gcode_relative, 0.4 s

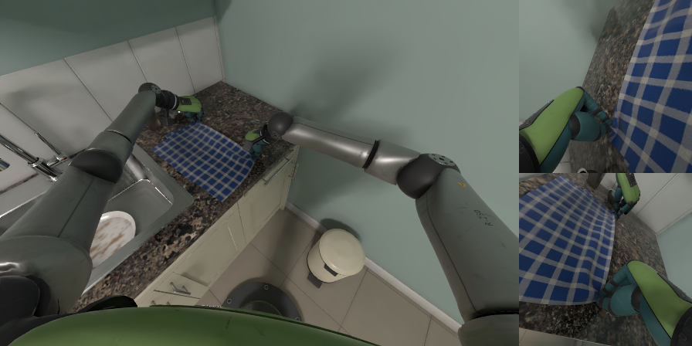R 582 103 20, 0 0 -100, 67 75 0, 0, tips 15 38 125, 17 53 126, 7 45 63, -10 42 56, -22 41 51. L 752 383 22, 37 9 -92, -48 87 -11, 0, tips 9 -41 125, 17 -50 125, 7 -45 63, -10 -43 56, -22 -42 51. Camera 123 11 533, 59 9 -80, 15 -99 0

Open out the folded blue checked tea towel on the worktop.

T1 G91 G1 X0.0 Y0.1 Z0.0 A0.0 B0.0 C0.0 S20.3
T1 M100 (thumb) -0.9 -31.2 3.7
T1 M100 (index) -3.9 30.2 3.9
T1 M100 (middle) 0.0 -2.5 7.5
T1 M100 (ring) 0.1 -2.0 7.8
T1 M100 (little) 0.8 -1.8 7.2
T2 G91 G1 X0.0 Y0.1 Z0.0 A0.0 B0.0 C0.0 S20.9
T2 M100 (thumb) -1.1 32.1 3.5
T2 M100 (index) -4.4 -32.3 3.9
T2 M100 (middle) 0.0 1.0 7.7
T2 M100 (ring) 0.1 1.2 7.1
T2 M100 (little) 0.8 1.8 7.1
